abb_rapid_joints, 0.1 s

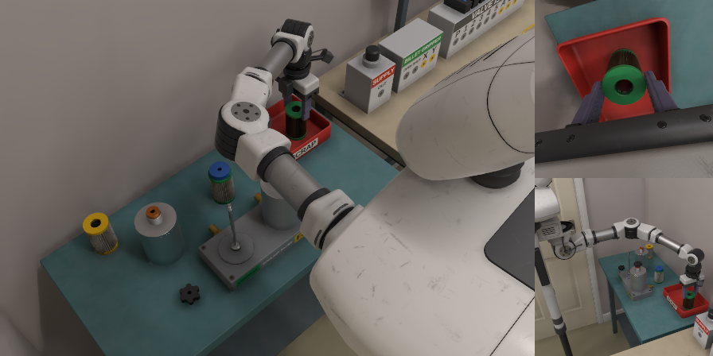R joints 0 95 103 69 80 80 -154, 762 -353 95, 0 0 -100, -100 8 0, 55. Torso joints 669. Base. Camera 63 400 1091, 46 -42 -78, -71 -70 -4
MoveAbsJ [0.3,95.3,102.8,69.4,80.3,80.1,-153.5], vmax, fine, tool0;
g_MoveTo 55.2;
Set_torso [668.8];
Set_base [0.0,0.0,0.0];

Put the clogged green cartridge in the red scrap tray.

MoveAbsJ [0.2,95.1,102.9,69.6,80.5,79.8,-153.7], vmax, fine, tool0;
g_MoveTo 78.2;
